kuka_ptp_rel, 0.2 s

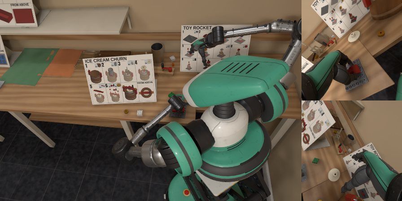R joints -5 125 34 129 93 -59 63, 457 -196 273, 0 0 -100, 100 0 0, 96, tips 15 -12 123, 21 106 124, 4 106 125, -13 107 122, -28 104 102. L joints 55 36 -72 131 30 -76 44, 374 -28 37, 1 0 -100, -76 65 -1, 15, tips 16 -26 124, 16 -65 125, 6 -45 62, -10 -43 56, -22 -42 51. Torso joints 206. Base. Camera -219 371 1076, 57 -21 -79, -49 -86 -12

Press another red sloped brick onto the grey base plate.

L: PTP_REL {A1 0.00, A2 0.04, A3 0.01, A4 -0.04, A5 0.03, A6 0.07, A7 -0.04}
L: GRIP(0.4)
